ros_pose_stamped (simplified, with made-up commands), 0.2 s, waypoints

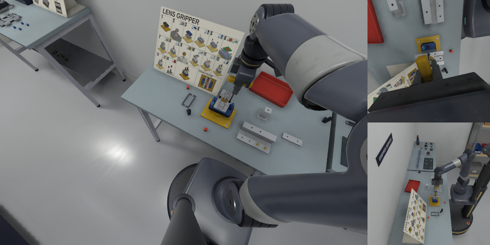R 384 183 207, 0 0 -100, -99 -14 0, 17. Base. Head 30 64. Camera -6 185 611, 38 22 -90, 50 -87 0
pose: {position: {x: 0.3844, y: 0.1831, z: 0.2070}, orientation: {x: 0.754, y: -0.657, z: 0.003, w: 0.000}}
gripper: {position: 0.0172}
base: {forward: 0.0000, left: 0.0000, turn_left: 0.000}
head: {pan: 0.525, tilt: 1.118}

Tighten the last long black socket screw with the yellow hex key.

pose: {position: {x: 0.3839, y: 0.1834, z: 0.2195}, orientation: {x: 0.760, y: -0.650, z: 0.003, w: 0.001}}
gripper: {position: 0.0000}
base: {forward: -0.0001, left: 0.0002, turn_left: 0.000}
head: {pan: 0.523, tilt: 1.117}
